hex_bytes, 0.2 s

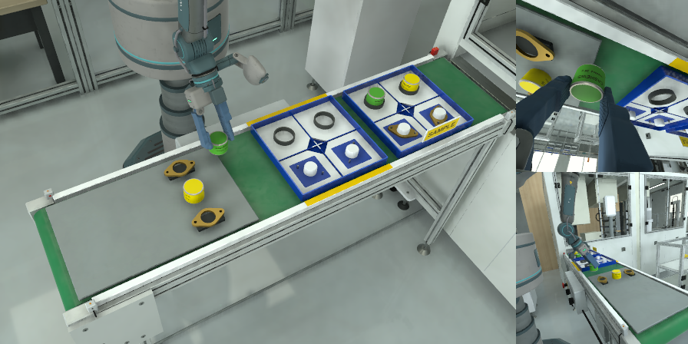R -38 953 876, 33 86 -40, 82 -5 57, 48. Camera 1030, 3 78 62, 100 -4 0

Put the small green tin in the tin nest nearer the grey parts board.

78B9FC81A7DB8127C59A5
